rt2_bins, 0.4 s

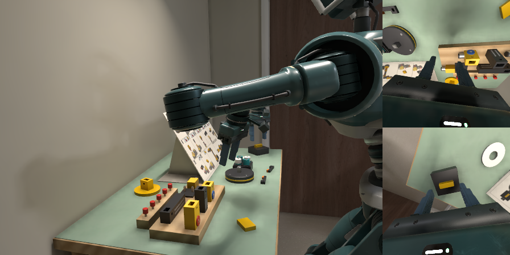R 493 -408 838, 0 0 -100, 48 88 0, 63. L 365 121 892, 26 0 -96, 0 100 0, 50. Base. Camera -75 899 1164, 59 -79 -18, -81 -59 -5

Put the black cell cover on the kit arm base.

0 128 128 118 128 128 128 110 128 128 128 128 128 128 140 128 128 128
